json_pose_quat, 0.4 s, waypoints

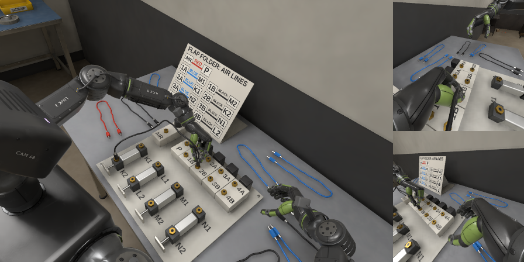R 467 -332 159, -11 67 -73, 99 17 1, 60, tips 15 10 125, 21 84 125, 4 85 125, -12 85 122, -28 87 110. L 504 -45 91, -53 -31 -79, -50 86 -1, 0, tips 16 -37 125, 17 -54 126, 7 -44 63, -10 -41 57, -22 -41 51. Base. Camera 15 -362 826, 58 40 -71, 61 -79 6
{"right": {"position": [0.467, -0.332, 0.159], "rotation": [0.278, -0.599, -0.712, -0.239], "gripper": 0.060, "thumb": [0.015, 0.010, 0.125], "index": [0.021, 0.084, 0.125], "middle": [0.004, 0.085, 0.125], "ring": [-0.012, 0.085, 0.122], "little": [-0.028, 0.087, 0.110]}, "left": {"position": [0.504, -0.045, 0.091], "rotation": [0.313, 0.245, -0.913, 0.087], "gripper": 0.000, "thumb": [0.016, -0.037, 0.125], "index": [0.017, -0.054, 0.126], "middle": [0.007, -0.044, 0.063], "ring": [-0.010, -0.041, 0.057], "little": [-0.022, -0.041, 0.051]}, "base": [0.000, 0.000, 0.000]}

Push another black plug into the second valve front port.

{"right": {"position": [0.468, -0.332, 0.158], "middle": [0.004, 0.086, 0.125]}, "left": {"position": [0.504, -0.045, 0.077], "rotation": [0.315, 0.246, -0.913, 0.084], "gripper": 0.001, "thumb": [0.018, -0.066, 0.112], "index": [0.021, -0.028, 0.112], "ring": [-0.010, -0.043, 0.056], "little": [-0.021, -0.042, 0.051]}}
